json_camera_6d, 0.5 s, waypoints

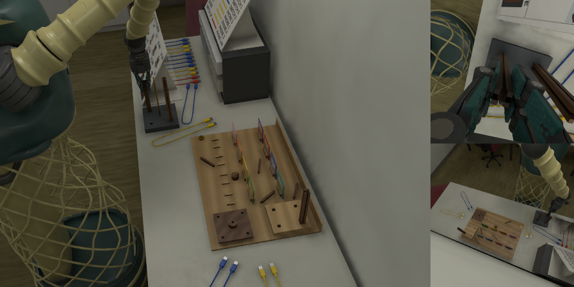R -302 -249 1827, 5 71 70, 98 -17 10, 17. Base. Camera 2068, -5 -72 -70
{"arm": {"position": [-0.302, -0.249, 1.827], "rotation": [-0.196, -0.678, 0.709, 0.979, -0.173, 0.105], "gripper": 0.017}, "base": [0.000, 0.000, 0.000]}

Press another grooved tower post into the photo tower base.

{"arm": {"position": [-0.301, -0.252, 1.827], "rotation": [-0.194, -0.678, 0.709, 0.980, -0.172, 0.104], "gripper": 0.032}, "base": [0.000, 0.000, 0.000]}
